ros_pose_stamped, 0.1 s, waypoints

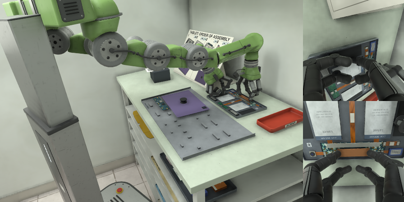R 674 -423 22, 1 0 -100, 42 91 0, 56, tips 19 -34 146, 18 38 147, -18 12 141, -18 -12 141. L 635 -307 20, 36 -29 -89, 75 -47 46, 0, tips 0 0 147, 18 -11 108, -18 -11 108, -18 11 108. Base. Camera -306 -848 540, 58 68 -45, 72 -68 -12
right_pose: {position: {x: 0.6738, y: -0.4227, z: 0.0222}, orientation: {x: 0.215, y: 0.977, z: 0.000, w: 0.003}}
right_gripper: {position: 0.0561}
right_thumb: {thumb_x: 0.0187, thumb_y: -0.0345, thumb_z: 0.1464}
right_index: {index_x: 0.0184, index_y: 0.0376, index_z: 0.1465}
right_middle: {middle_x: -0.0184, middle_y: 0.0121, middle_z: 0.1414}
right_ring: {ring_x: -0.0184, ring_y: -0.0120, ring_z: 0.1414}
left_pose: {position: {x: 0.6345, y: -0.3070, z: 0.0195}, orientation: {x: 0.853, y: 0.465, z: 0.089, w: 0.220}}
left_gripper: {position: 0.0000}
left_thumb: {thumb_x: 0.0001, thumb_y: -0.0002, thumb_z: 0.1468}
left_index: {index_x: 0.0184, index_y: -0.0111, index_z: 0.1085}
left_middle: {middle_x: -0.0184, middle_y: -0.0110, middle_z: 0.1082}
left_ring: {ring_x: -0.0184, ring_y: 0.0111, ring_z: 0.1081}
base: {forward: 0.0000, left: 0.0000, turn_left: 0.000}

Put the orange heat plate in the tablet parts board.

right_pose: {position: {x: 0.6752, y: -0.4240, z: 0.0242}, orientation: {x: 0.216, y: 0.976, z: -0.001, w: 0.003}}
right_gripper: {position: 0.0419}
right_thumb: {thumb_x: 0.0187, thumb_y: -0.0164, thumb_z: 0.1414}
right_index: {index_x: 0.0184, index_y: 0.0086, index_z: 0.1395}
right_middle: {middle_x: -0.0184, middle_y: 0.0113, middle_z: 0.1414}
right_ring: {ring_x: -0.0184, ring_y: -0.0112, ring_z: 0.1414}
left_pose: {position: {x: 0.6329, y: -0.3056, z: 0.0136}, orientation: {x: 0.854, y: 0.465, z: 0.088, w: 0.217}}
left_gripper: {position: 0.0006}
left_thumb: {thumb_x: 0.0004, thumb_y: 0.0004, thumb_z: 0.1471}
left_index: {index_x: 0.0184, index_y: -0.0115, index_z: 0.1084}
left_middle: {middle_x: -0.0184, middle_y: -0.0108, middle_z: 0.1079}
left_ring: {ring_x: -0.0184, ring_y: 0.0107, ring_z: 0.1089}
base: {forward: -0.0005, left: -0.0001, turn_left: 0.000}
